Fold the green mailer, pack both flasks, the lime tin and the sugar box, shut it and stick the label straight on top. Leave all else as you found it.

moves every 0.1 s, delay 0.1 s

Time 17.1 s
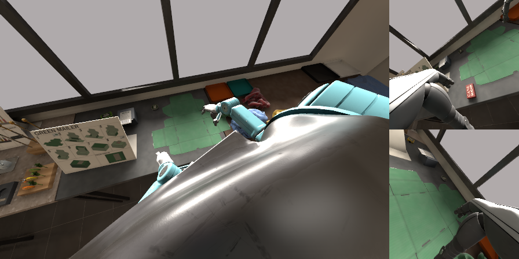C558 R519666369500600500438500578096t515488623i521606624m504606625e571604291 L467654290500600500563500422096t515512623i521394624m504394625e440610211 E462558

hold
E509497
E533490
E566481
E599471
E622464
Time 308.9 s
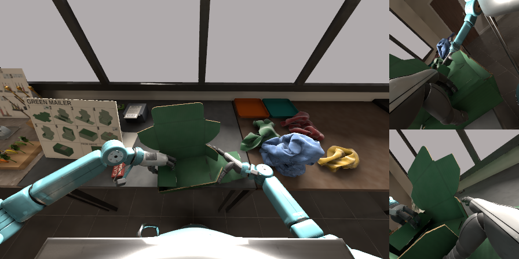C548 R517645315405523477475495597096t508470613i527643596m504653602e579613237 L464638308513599504405514473049t515487625i521424625m504422625e384589252 E500549

R501501488500507500500
R496501492500508500500
R492500494500509500500t501500501
R491500495500509500500 Lt500496500
R494500497500507500500
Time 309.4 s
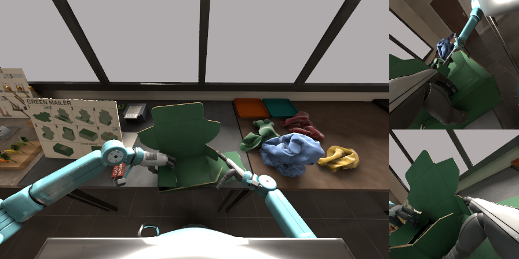C548 R516645310403523492490495599096t510472615i527643596m504653602e577614223 L464638308513599504405514473049t515487625i521424625m504422625e384589252 E500549

hold
Rt499496497
hold
hold
R499499501 L500504499t501494500i500501500
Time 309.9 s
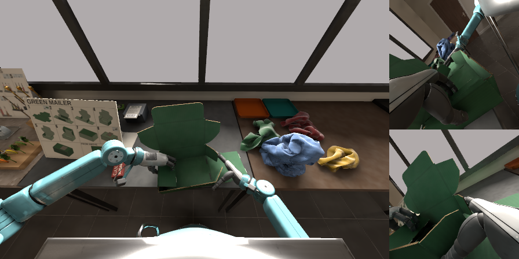C548 R515645310403523496495495600096t510470614i527643596m504653602e576614222 L464638308513599504405514473049t515487625i521424625m504422625e384589252 E500549

R498498502499500500500 L500506499
R498497502497500500500 L500507499
R499497502497500500500 L501508499t500496500
Lt500497500i500499500
R500499501t498500500
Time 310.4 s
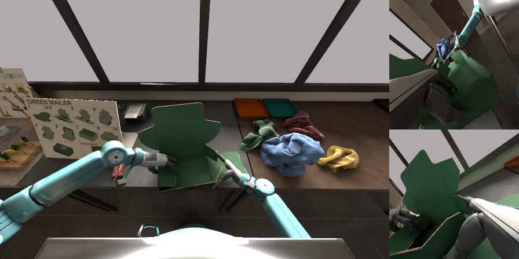C548 R514644310403523495495498600096t510470614i527643596m504653602e577614222 L464638308514599505405515473049t515487625i521424625m504422625e384589251 E500549

Rt496501500 L500506499t501494499i500501500
Rt496501500 Lt501492499i500502500m500503500
hold
R500500502t502499500
R499500504t504499500
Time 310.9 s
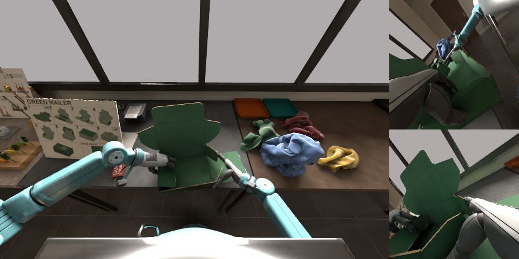C548 R514643311403523495495498600096t505471614i527643596m504653602e578613222 L464639308514599505405515473050t515487624i521424625m504422625e384589251 E500549

R498501506499499500500t503499500
R497500507t501500500
R497499505500498500500t498502500 Lt500494500
R496500503500496500500t496503501
R495500502500495500500t498502501
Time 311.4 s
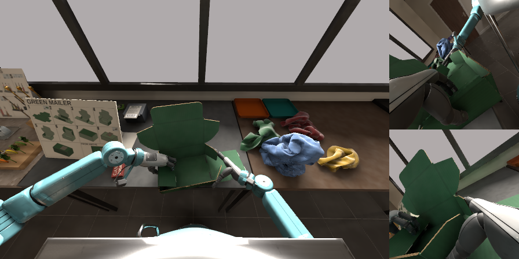C548 R513643313403523491490499600096t506469612i527643596m504653602e578614227 L464639308514599505405515473050t515487624i521424625m504422625e384589251 E500549

R495501502500495500500t502501501 Li500501500
R495501501500496500500t501501501 Lt500494500
R494500501500496500500
R495500501500497500500t500501501i500500501
R496500500t500502501i500498503 Lt500492500i500502500
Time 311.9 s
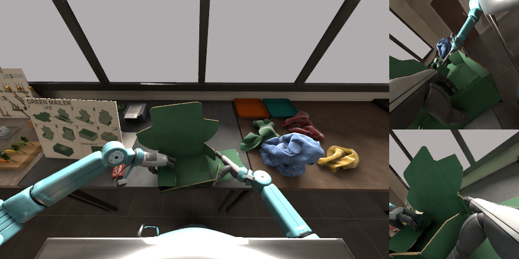C548 R512643313404523483483499599096t505470613i526644595m504653602e578614230 L464639308514599505405514473050t515488625i521424625m504422625e384589251 E500549

Rt499502501i501497505
Ri501495506 Lt500492499
Rt501501501
Ri502503496
hold
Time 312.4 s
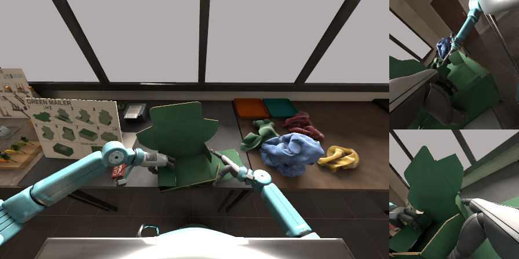C548 R512643313404523483482499598096t505469612i527642599m504653602e578614231 L464639308513599505405514473050t515488624i521424625m504422625e384589251 E500549

Rt495502500i500504494
Rt491502499i499504494 L499503499499502502500
Rt492502500i499504494 L497502499498503503500
Ri499504494 L496502500498503503500t499493500
Rt497502500i500504494 L496501500498503503500
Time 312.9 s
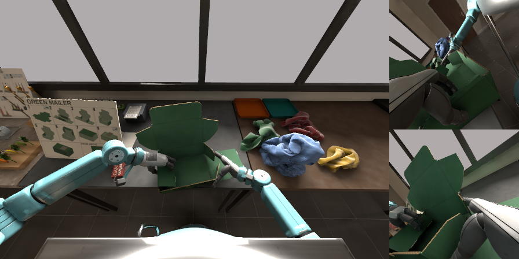C548 R511643312404523483482499598096t498472613i526647593m504653602e578614231 L463639308511599504404512475049t516486624i521423626m504422625e384589252 E500549

Rt496502499i501501499 L496501499499503504500i500503499
Rt495502499i501499501 L497501499499503504500
Rt499500500i501497504 L498501499m501504499
Rt503498500i500496505
Rt503497499i500496504
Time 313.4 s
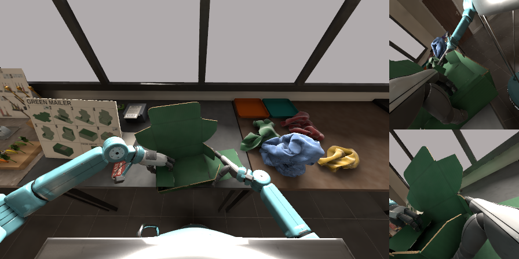C548 R511643312404523483482499598096t494474612i527647593m504653602e578614231 L462639307507600502403507478048t515485625i521424625m504422625e384588254 E500549

Rt504498500
Rt504498500
Rt504499501i500499502 L499503500499501502500
Ri499496505 L498504499499501503500
L497505499499500504500
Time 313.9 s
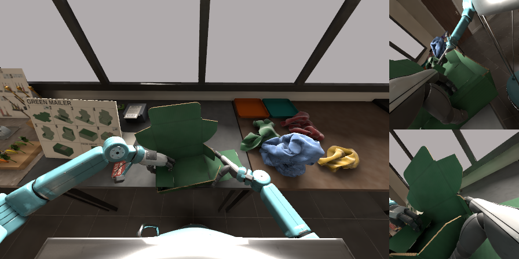C548 R511643313404523483482499598096t500472613i527643597m504653602e578614231 L462639307505600502402506479047t515485625i521424625m504422625e384588254 E500549

Ri499496505 L496507499498500504500
R499501500500499500500 Lt500495499i500502500m500503500
Ri500499502 L497506500499500502500
Ri500501499
Ri501503496
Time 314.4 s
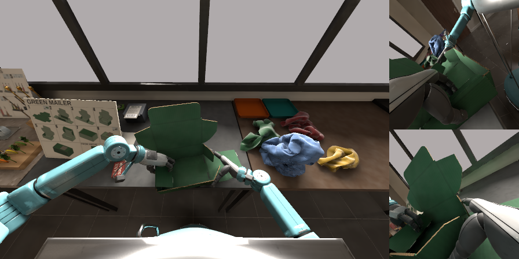C548 R511644313404523483482499598096t501472614i526642600m504653602e578614231 L461639308503600501402503479047t515485624i521424625m505422624e385588255 E500549

R500500501i501504495
R506500502e507498503
R513500504i501504495
R517500504i501503496
R517499503i500501499
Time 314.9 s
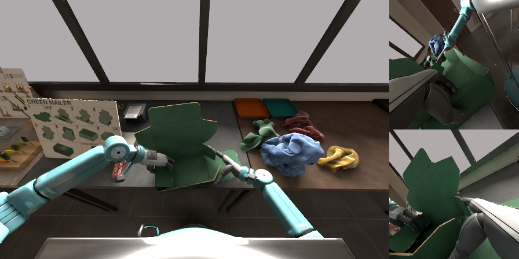C548 R516643314404523483482499598096t501472614i527646594m504653602e581613232 L461639308503600501402503479047t515485624i521424625m505422624e385588255 E500549

R510499502
Ri499499501
R500500501i500499501
Ri500498502
Ri500498503
Rt501498499i499496504m500499501
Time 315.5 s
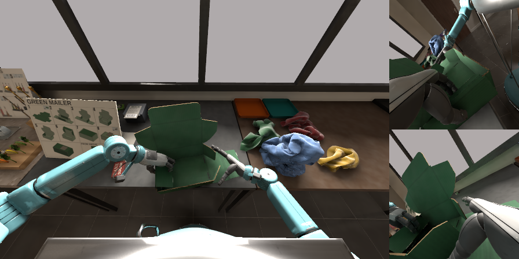C548 R518643314404523482482499598096t501472614i527645595m504653602e582612232 L461639308503600501402503479047t515485624i521424625m505422624e385588255 E500549

Rt505496497i497493507m500494504
Rt509494496i495491507m500488506
Rt512494495i495489508m500482505
Rt508495495m500484502
Rt505497497
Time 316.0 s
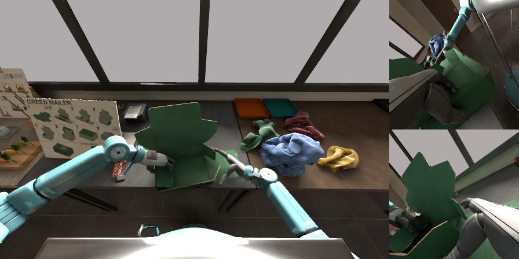C548 R518643314404523482482499598096t511466609i522633605m504637609e582612232 L461639308503600501402503479047t515485624i521424625m505422624e385588255 E500549

Rt503499498m500496499
hold
Rt501500499i504499503m500496506
Ri505508494m500496506
Ri505509493
Ri503511490m500501502
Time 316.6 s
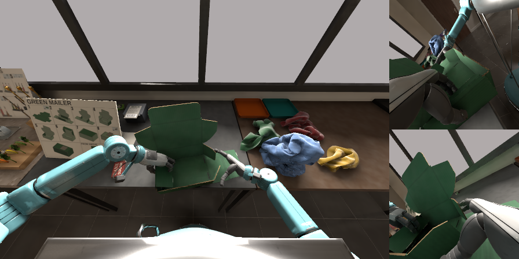C548 R518643314404523482482499598096t515464606i525634606m504627613e582612232 L461639308503600501402503479047t515485624i521424625m505422624e385588255 E500549

Ri501506494m500503500
Ri500504496m500504500
Ri500502498m500504499
Rm500504499
Rm500504499
Rm500504499
Rm500504499
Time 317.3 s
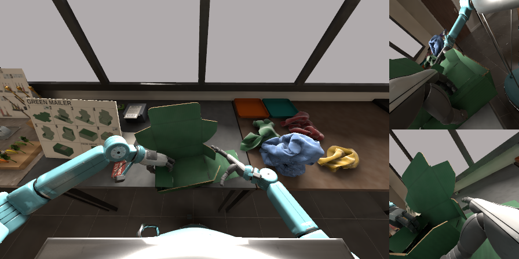C548 R518643314404523482482499598096t515464606i527644597m504635613e582612232 L461639308503600501402503479047t515485624i521424625m505422624e385588255 E500549

Rm500504499
Rm500504498
Rm500504498
R498502501501500500500m500504498
R497503502m500504498
R496502502501499500500m500504498
R496502501501499500500m500504498
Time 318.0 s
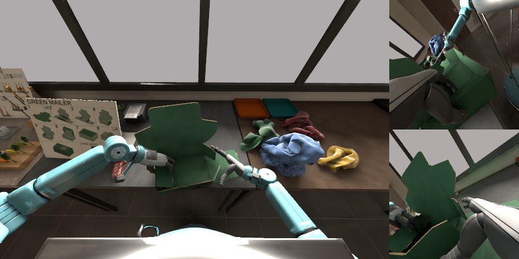C548 R518644314404523483482498598096t515464606i527644597m504644609e581613233 L461639308503600501402503479047t515485624i521424625m505422624e385588255 E500549

R496502501m500504498
R496502501501500500500m500504497
R495501501502500500500m500504496
R495501501m500504496
hold
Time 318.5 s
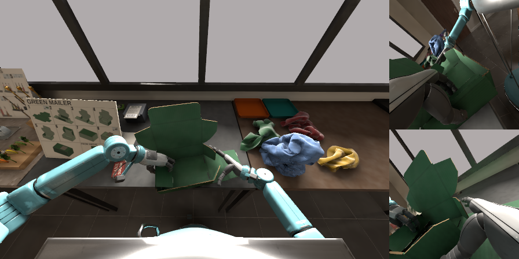C548 R515644315404523482481495598096t515464606i527644597m504650605e579613234 L461639308503600501402503479047t515485624i521424625m505422624e385588255 E500549

R498501501500499500500
Rm500502499
Rm500501499
hold
R497501500
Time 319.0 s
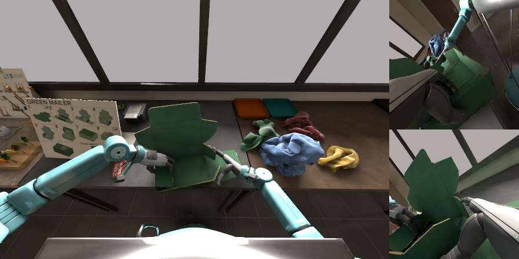C548 R515645315404523482480495598096t515464606i527644597m504653602e578613234 L461639308503600501402503479047t515485624i521424625m505422624e385588255 E500549

R494501499500501500500
R492501499
R492500499
R492501498
R491501498500501500500
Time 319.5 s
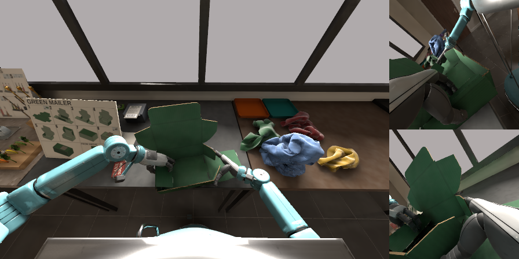C548 R511645314404523482481495598096t515464606i527644597m504653602e577614233 L461639308503600501402503479047t515485624i521424625m505422624e385588255 E500549

R491500498
R491499498
hold
R496500500 L499505499
Ri501498502
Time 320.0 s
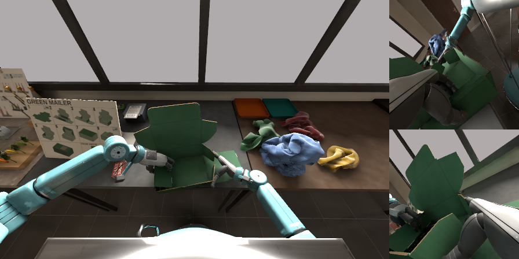C548 R509645313404523483482495598096t514463605i526644596m504653602e575614232 L461639308503600501402503479047t515486624i521425625m505422624e384588255 E500549

Ri501497503
hold
Ri501497504 L499507499
L499509499t501493500m500502501
L499509499
hold
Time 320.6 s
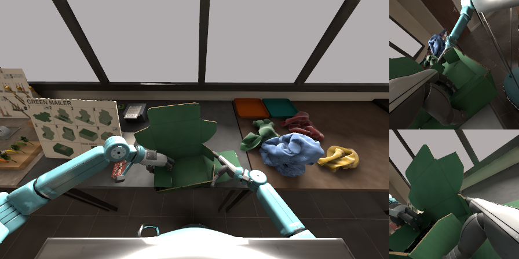C548 R509645313404523483482495598096t514463605i527644597m504653602e575614233 L461640308503600502402503479048t515486624i521425625m505422625e385588255 E500549

L499508499
hold
R497500500500500500500
R496500499500502500500
R496500499500504500500
R495501499500505500500
R494500500500504500500i500501498
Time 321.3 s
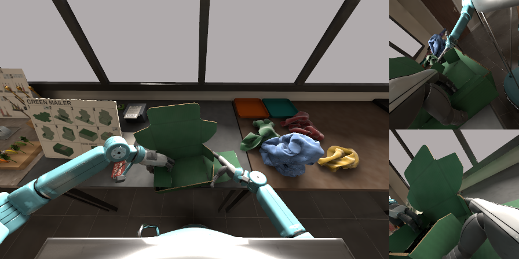C548 R508645313404523487485495599096t514463605i527642599m504653602e575614230 L461640308502600502402503479049t514487624i521425625m505422625e385588255 E500549

R495500503500503500500i499504495 Lt503491500i500500501
R495500504
R495500506i499501498
R495500506500501500500i500499501
R494500505500499500500i500498502 Lt503488499m500503499
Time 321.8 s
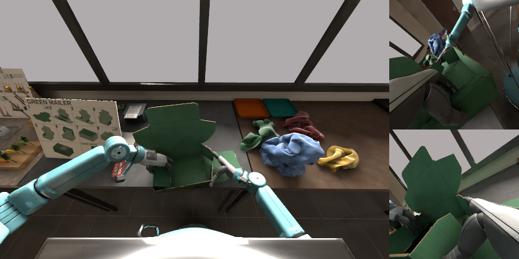C548 R508645314403523489487495599096t514463605i526645595m504653602e574615231 L460640308502600501402502478051t515489625i521424625m504422625e385588255 E500549

R493500503500497500500 Lt502487498i500502499
Lt502485498i500503499
hold
Lt502483499i500504500m500503500
hold
Lt502481498i500505499m500504499
